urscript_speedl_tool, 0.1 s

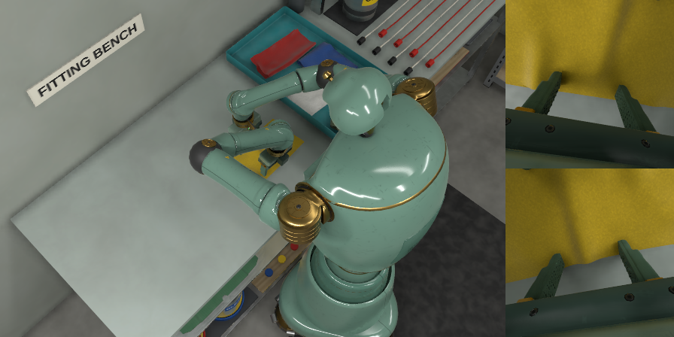R -6 1555 981, 11 99 -10, -71 0 -71, 74. L 76 1555 897, -7 100 7, 71 0 70, 74. Base. Camera 2330, 1 87 49, 100 -1 0

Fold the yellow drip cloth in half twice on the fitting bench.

speedl(in_tool([0.000, 0.000, 0.000, -0.03, 0.01, -0.01]), a=5) # right
rq_move(84) # right
speedl(in_tool([0.000, 0.000, 0.000, 0.00, 0.00, 0.00]), a=5) # left
rq_move(84) # left
set_base([0.000, 0.000, 0.00])
